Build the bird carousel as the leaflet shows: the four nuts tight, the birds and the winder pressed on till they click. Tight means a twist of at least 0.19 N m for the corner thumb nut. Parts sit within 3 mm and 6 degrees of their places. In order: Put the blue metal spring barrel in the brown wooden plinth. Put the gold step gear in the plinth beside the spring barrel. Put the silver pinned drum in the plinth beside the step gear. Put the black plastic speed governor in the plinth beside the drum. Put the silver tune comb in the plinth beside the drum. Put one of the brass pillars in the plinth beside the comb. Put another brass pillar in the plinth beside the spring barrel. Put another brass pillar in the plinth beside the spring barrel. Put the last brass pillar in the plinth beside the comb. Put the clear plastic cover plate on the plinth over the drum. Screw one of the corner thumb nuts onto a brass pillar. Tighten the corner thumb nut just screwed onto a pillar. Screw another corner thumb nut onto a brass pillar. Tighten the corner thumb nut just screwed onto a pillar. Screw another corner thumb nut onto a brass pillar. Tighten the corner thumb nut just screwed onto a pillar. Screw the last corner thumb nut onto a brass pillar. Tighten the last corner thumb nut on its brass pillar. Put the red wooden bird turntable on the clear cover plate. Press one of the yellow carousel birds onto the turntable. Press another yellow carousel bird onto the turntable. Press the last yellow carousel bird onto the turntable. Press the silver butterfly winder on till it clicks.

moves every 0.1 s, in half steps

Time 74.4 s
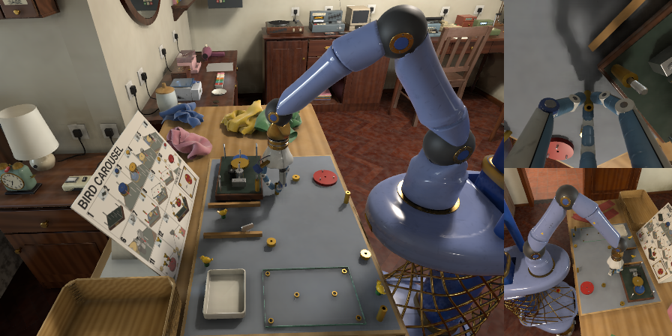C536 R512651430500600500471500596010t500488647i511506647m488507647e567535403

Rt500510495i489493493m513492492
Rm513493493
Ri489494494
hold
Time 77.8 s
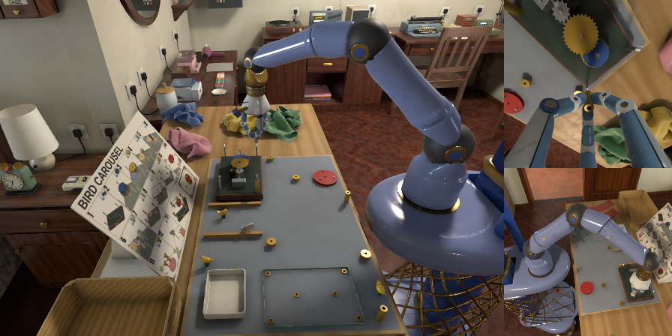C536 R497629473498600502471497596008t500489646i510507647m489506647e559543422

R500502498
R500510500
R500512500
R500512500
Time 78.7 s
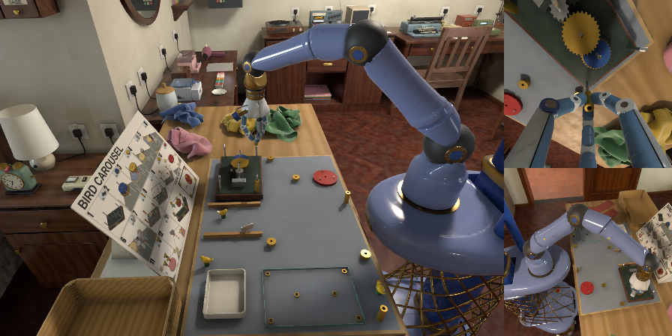C536 R497631473499600503471497596008t500489646i511507647m489507647e558544422

R500524498
R500534500
R500538500
R500538500
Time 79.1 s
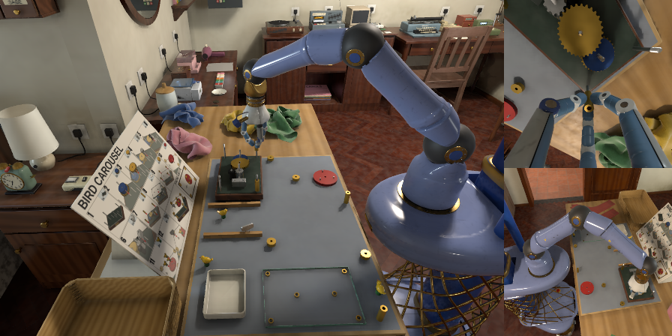C536 R497638473500600503471497596008t500489646i510506647m489507647e556546422

R500536500
R500526502
R500518502
hold
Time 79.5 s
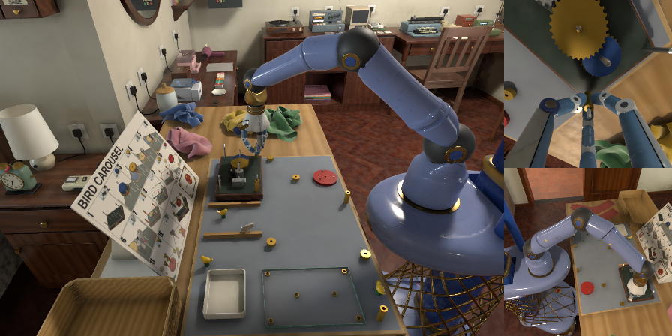C536 R497644473499600503471497596008t500489646i510506647m489507647e554548423

hold
R500500500
hold
Rt500506497i492495495m510496495
Rt500502499i497498499m503498499
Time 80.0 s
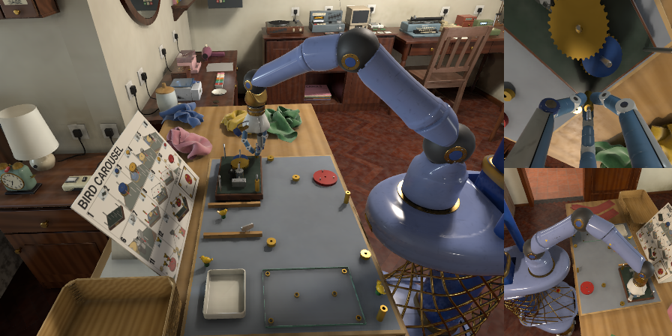C536 R497645473499600503471497596008t500489646i511506647m489507647e554548423

Rt500499500i501500500m499500500
Rt500499500i501501500m499501500
Rt500498500i501501500m499501500
Rt500498500i502502500m498501500
Rt500494500i505503500m495503500
Rt500494500
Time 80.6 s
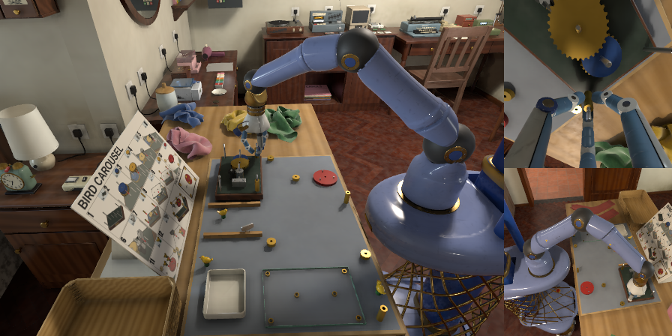C536 R497645473499600503471497596016t500485647i513508647m485508647e554548423

Rm497502500
hold
R500498500
R500484500
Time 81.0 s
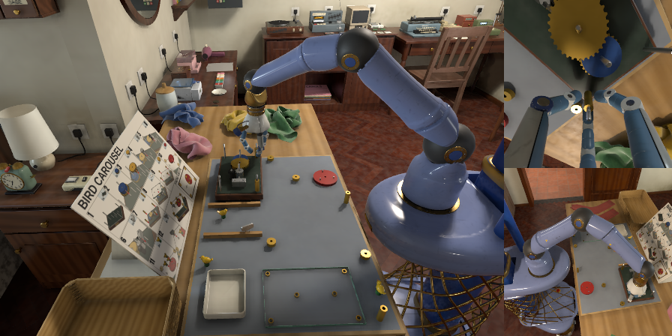C536 R497644473499600503471497596024t500480647i517510647m482510647e554548423

R502468498498500500500
R502448500496500499500
R500436502496500499500
R500444502
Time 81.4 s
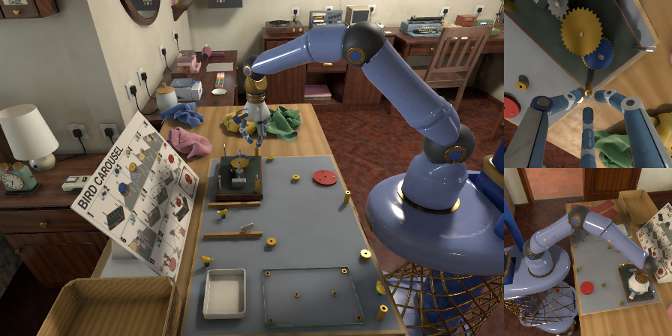C536 R497633473500600501471499596024t500480647i517510647m482510647e557545423

R500460500498500498500
R500482500
hold
R500500500
hold
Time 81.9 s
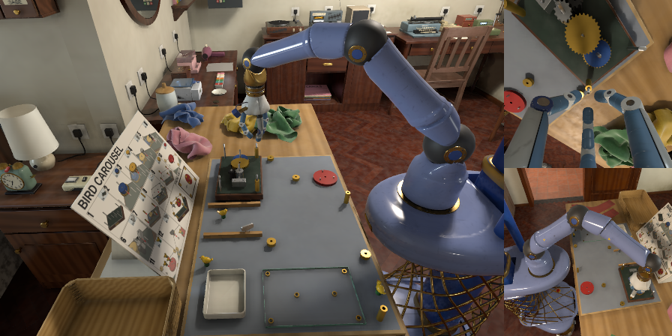C536 R497629473500600500471500596024t500480647i517510647m482510647e558545423

B500499500
B500494500
B500485500
B501474501
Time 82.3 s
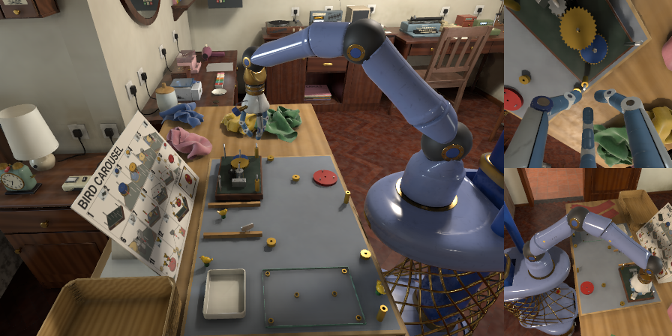C536 R497629477500600500471500596024t500480647i517510647m482510647e558545427

B501464501
B500457500
B500452500
B500449501
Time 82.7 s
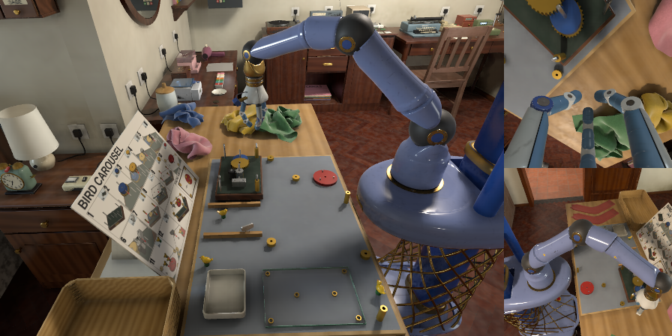C536 R497629496500600500471500596024t500480647i517510647m482510647e558545444

B500448501
B500452501
B500456501
B500463500
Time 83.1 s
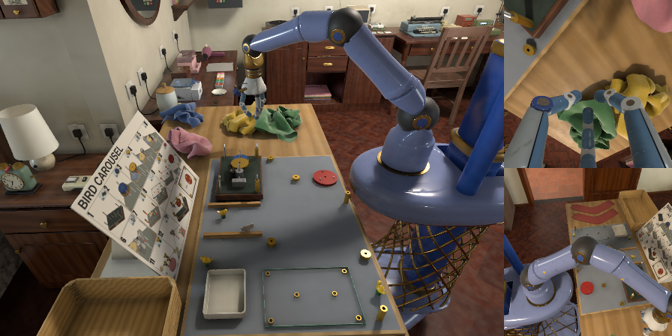C536 R496629516500600500470500595024t500480647i517510647m482510647e558545465

B500472500
B500484500
hold
hold
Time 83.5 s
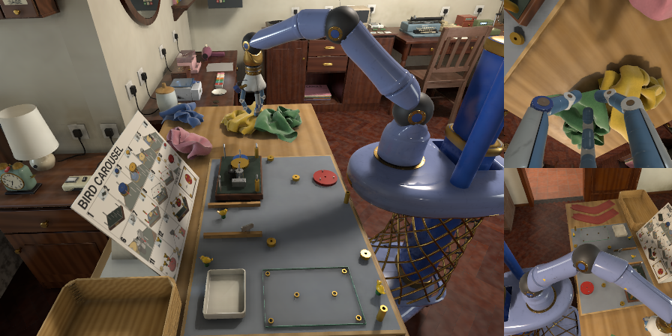C536 R496629522500600500470500595024t500480647i517510647m482510647e558545473

hold
hold
R510494486500496500500
R519490469500492500500t500499500i501500500
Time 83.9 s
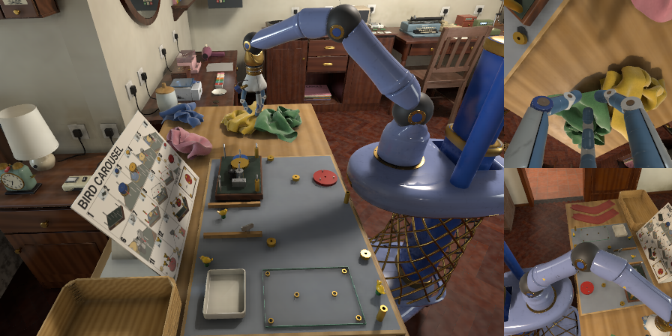C536 R498629520500600500468500595024t500480647i517510647m482510647e559543472

R534488446500488500500
R549492429500486500500
R559494416500486500500
R562498407500486498500t500499500i501501500m499500500
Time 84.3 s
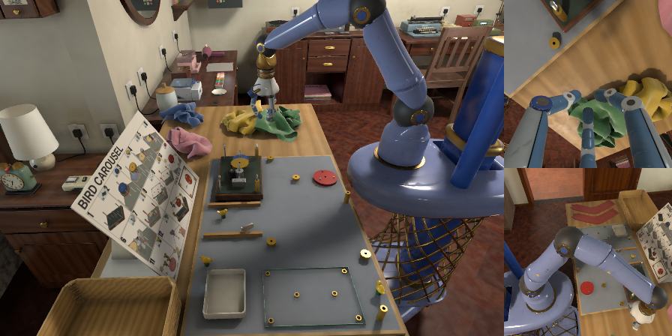C536 R509627504500600501459499591025t500479647i518510647m482510647e570533464

R561498401500488498500
R561496401498490498500
R561498401498490498500
R561500401500490498500m499501500
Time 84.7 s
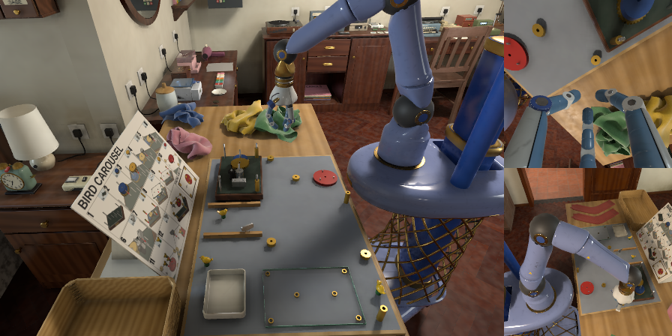C536 R522627482499600501451499587027t500479647i518511647m482510647e586524457

R563504401500490498500
R563506401498490498500
R563508401498490498500
R562508405500490498500t500499500i501500500
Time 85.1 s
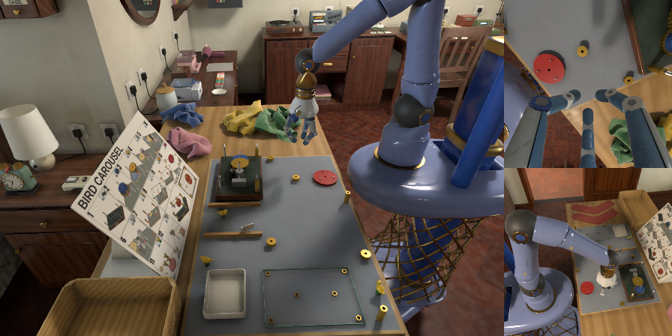C536 R536629461499600501445499583027t500479647i519511647m481511647e601520455

R561510403500490498500
R561512403498490498500
R559514403498490498500
R559516401498490498500t500499500i501501500
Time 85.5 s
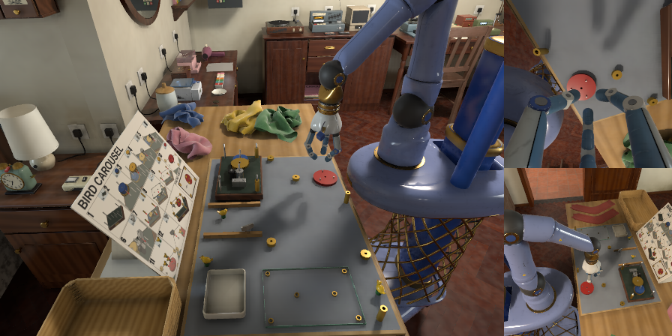C536 R549632440499600501438499579028t500478647i519511647m481511647e610519456

R559520401498488498500
R556526408498488498500m499501500
R551534417498486498500
R544540430498488498500
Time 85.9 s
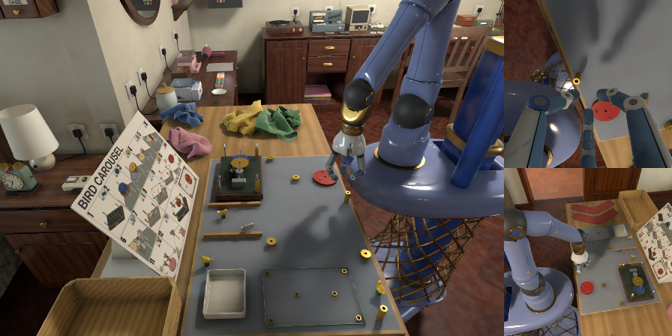C536 R561638421500600501431499572030t500477647i520512647m480512647e611519453

R529540453498492498500
R512532476
R504518489
R502506498
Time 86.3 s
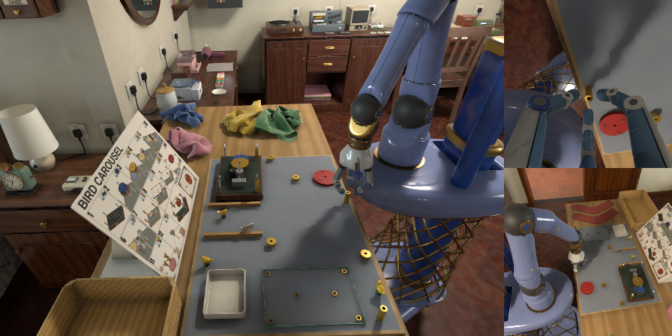C536 R564644416500600501429500571031t500477647i520512647m480512647e606520448

hold
hold
hold
R499514504
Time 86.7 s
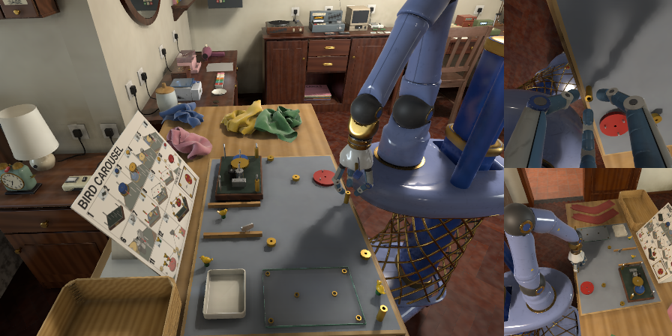C536 R564644416500600500429500571031t500477647i520512647m480512647e606520448

R497530509
R499532506
R500526502
R502514502
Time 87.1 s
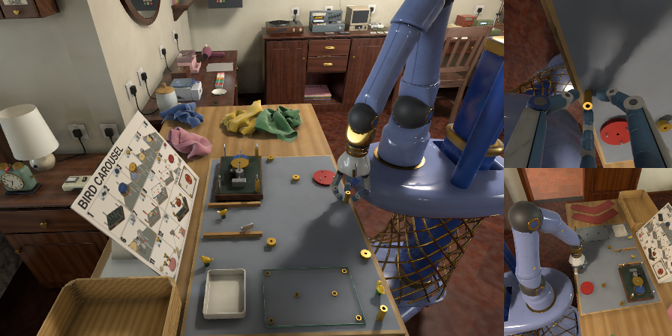C536 R563651417500600500429500571031t500477647i520512647m480512647e601521445

hold
R500500500
Rt500503500i497498500m504498500
Rt500505500i495497500m506497500
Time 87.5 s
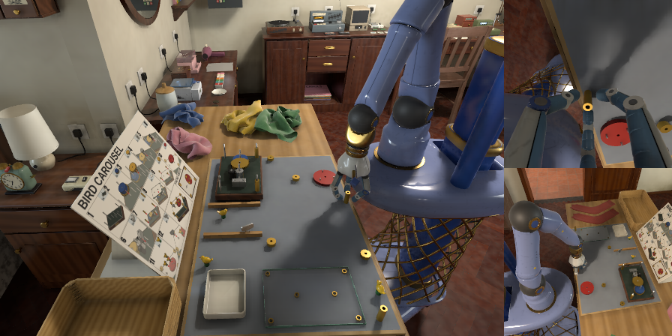C536 R563651417500600500429500571028t500478647i519511647m481511647e600521444

Rt500505500i495497500m506496500
Rt500505500i495497499m506496499
Rt500505500i495497499m506496499
Rt500505500i495497500m505497500
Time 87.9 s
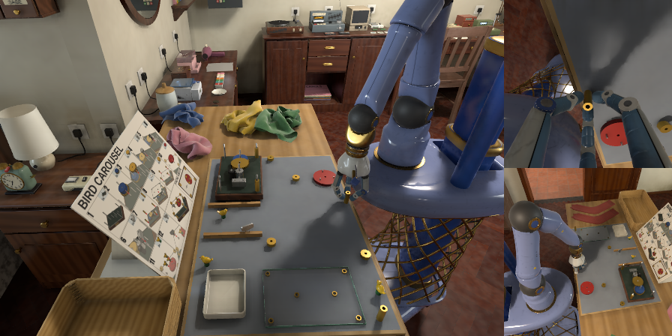C536 R564651417500600500429500571013t500485647i513508646m488507647e600521444

Rt500505500i496497500m505497500
Rt500501500i496497500m501500500
Rt500503498i496498497m505497497
Rt500506496i492496495m509495494
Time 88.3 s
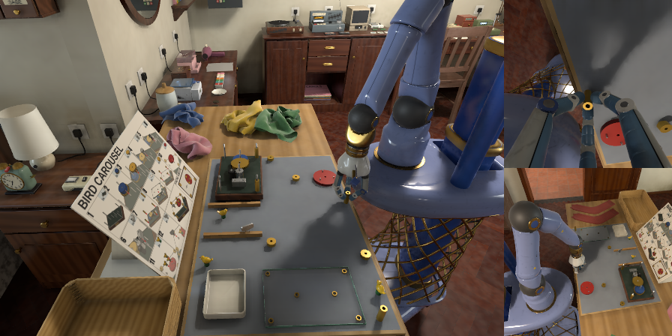C536 R564651417500600500429500571010t500486647i511506647m489506647e600521444

Rt500508496i491495494m511494493
Rt500506497i493496496m508495495
hold
Rm507496496
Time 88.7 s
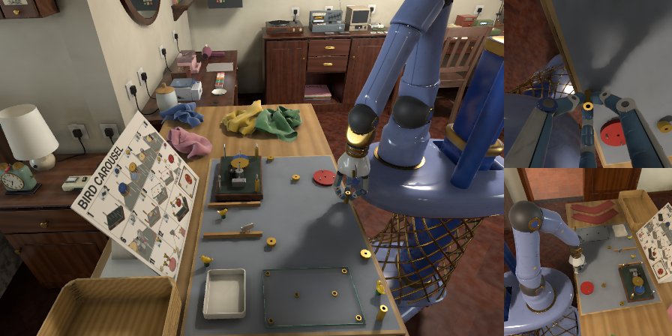C536 R564651417500600500429500571009t500487646i511506646m490505646e600521444

Ri492496496m508496496
R500498500
R502486500t500506497
R502472500i492495495m509496495
R500466500i491495495
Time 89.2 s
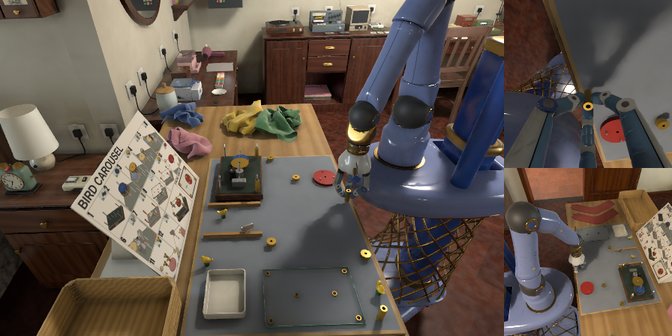C536 R564648417500600500429500571009t500487646i511507646m490505646e603520446

R498466500t500507497
R500478500
R500492500m510495495
hold
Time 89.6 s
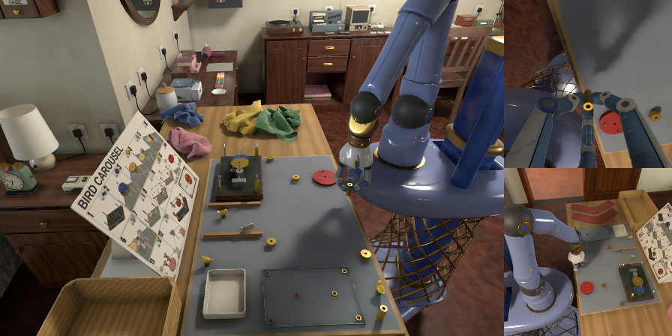C536 R564643417500600500429500571009t500487646i511506646m490505646e607519449

hold
hold
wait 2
R502500500i490494494m511495494
hold
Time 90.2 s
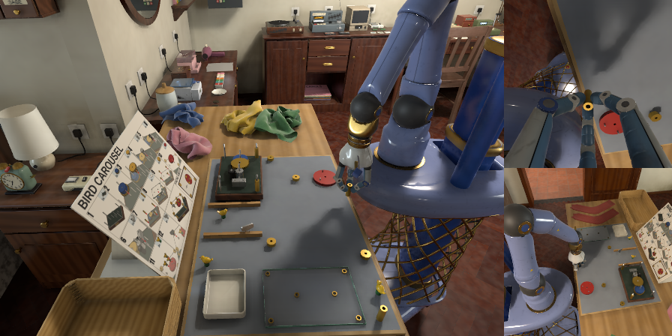C536 R564644417500600500429500571009t500487646i511506646m490505646e606519449

Rt500508496
hold
hold
R495484505
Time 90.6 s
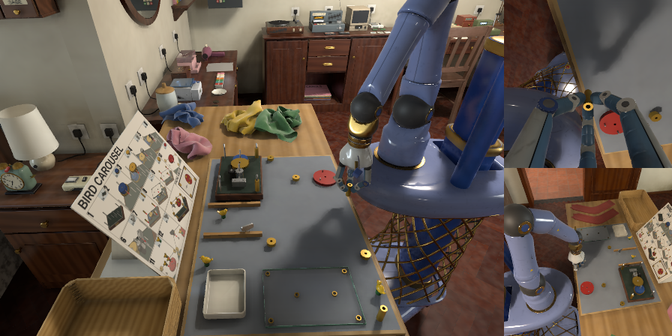C536 R564643417500600500429500571008t500487646i511506646m490506646e607519449

R487468510
R467456523
R443452537
R421456549
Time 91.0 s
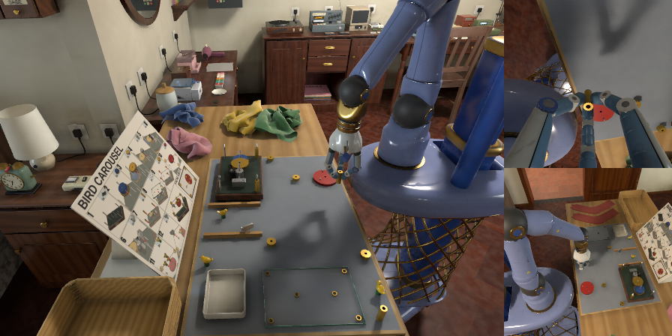C536 R554634423500600500429500571008t500487646i511506646m490506646e610519453

R406464558500500500500
R398472561
R399476563
R400480561
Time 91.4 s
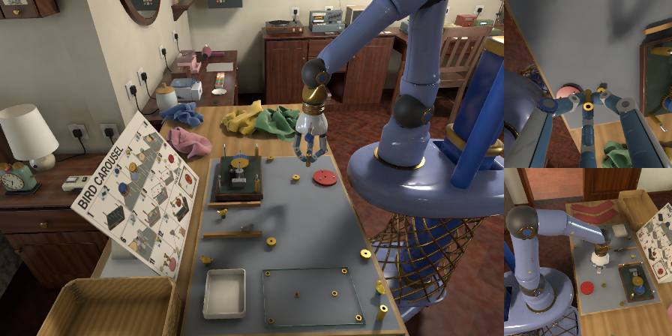C536 R533627437501600499429501571008t500487646i511506646m490505646e601520451

R400484559
R399490555
R397492555500500502500
R399494555
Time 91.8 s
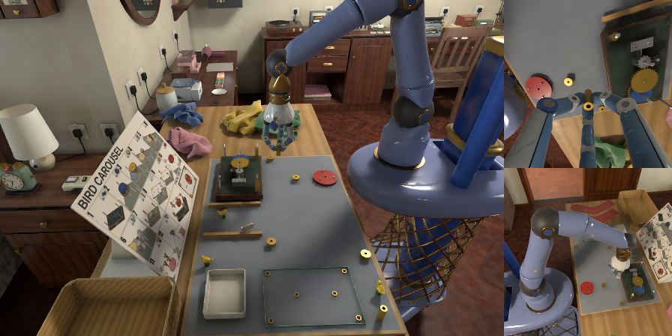C536 R511625449501600499429501570008t500487646i511507646m491505646e585525449

R396492559e420538497
R398494561
R400498559500498502500
R400502559
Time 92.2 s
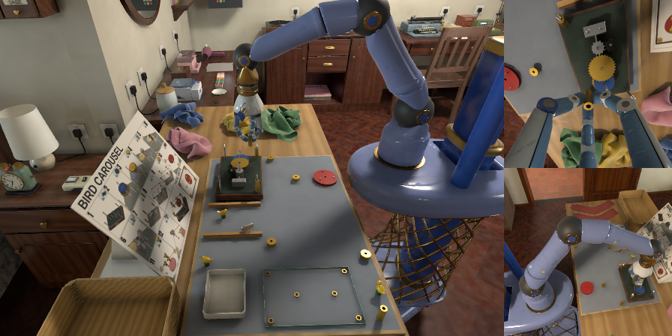C536 R489624462501600499429502570008t500487646i511507646m491505646e567535450

R398508557
R407512549
R420514545t500507497i488494494m511496494
R448518531
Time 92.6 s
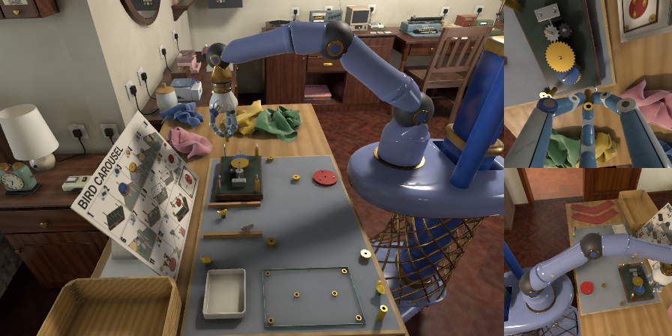C536 R470626473501600499428502570008t500488646i511507646m491505646e550551457

R476524514
R492516503
hold
hold
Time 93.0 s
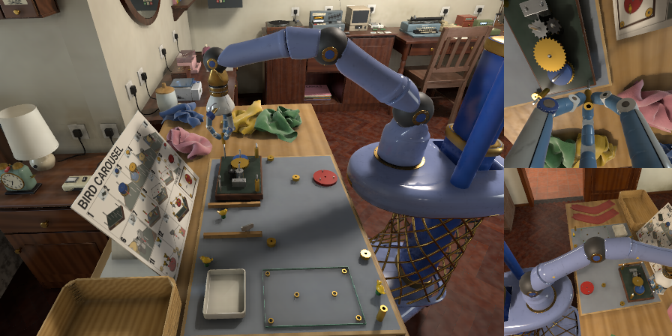C536 R469629474501600499429501570008t500488646i511507646m491505646e547555458

hold
hold
R500498502498500502500
R501498504499500504500
R502502502
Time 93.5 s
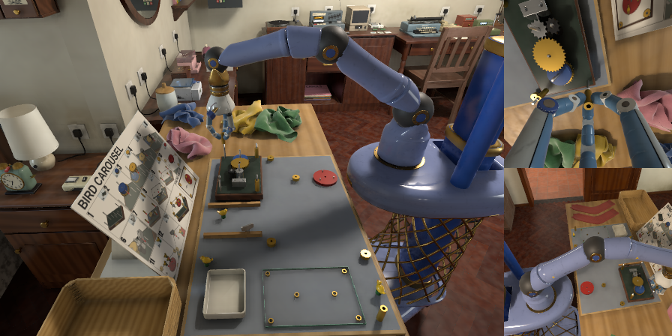C536 R468629474499600499429500570008t500488646i511507646m491505646e548553458

R500510500
R500512500i488493493m512497494
R502512502
hold
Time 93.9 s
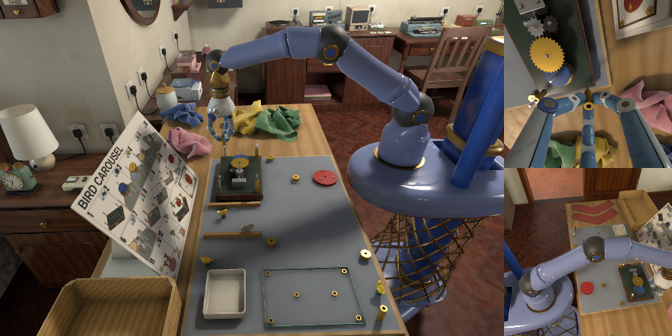C536 R469631474499600499429500570008t500488646i512507646m491506646e548553458

R500502500
hold
hold
R500512500
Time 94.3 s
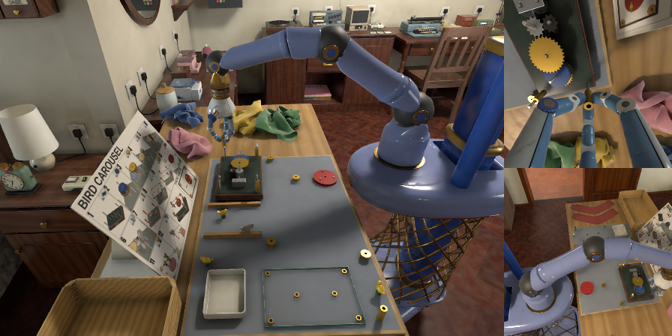C536 R469632474498600499429500570008t500488646i512507646m491506646e548554458

R500526500
R500534500
R500536500
R500538502
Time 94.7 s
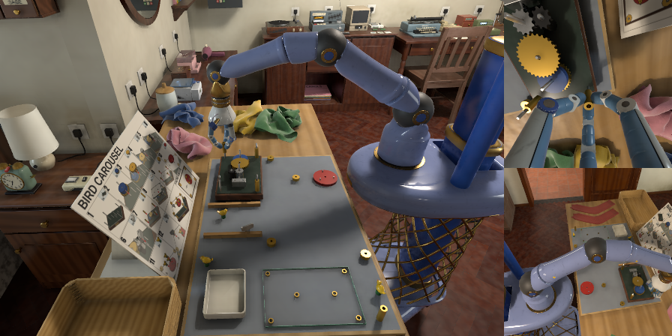C536 R469639474499600499428500570008t500488646i512507646m491506646e547555458

R500536502
R500524500t500505498i490494494m509497495
R500516500
hold
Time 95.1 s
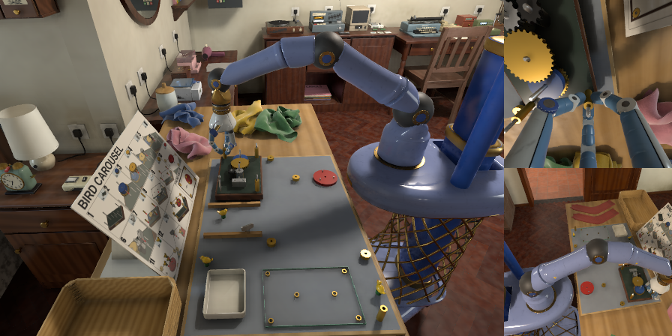C536 R469645474499600499428500570008t500487646i512506646m491506646e546557458

Ri489494494
hold
hold
Rt500503499i494497497m504499498
